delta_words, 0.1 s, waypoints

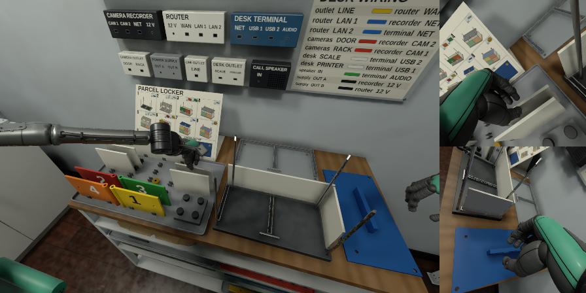R 500 422 227, 0 100 0, -70 0 71, 25, tips 15 27 124, 21 67 126, 4 67 125, -12 67 122, -27 70 109. L -100 479 440, 0 100 0, -32 0 -95, 11, tips 15 -34 125, 21 -59 126, 4 -60 125, -12 -60 122, -28 -62 109. Base. Head 15 40. Camera 615, -1 67 74, 100 1 0

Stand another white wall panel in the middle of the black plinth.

R right 0 tipright 1 close 1t500500500i500500500m500500500l500500500 L down 2 near 1 close 1t500500500i499500499r500500500 B500500499 E498499
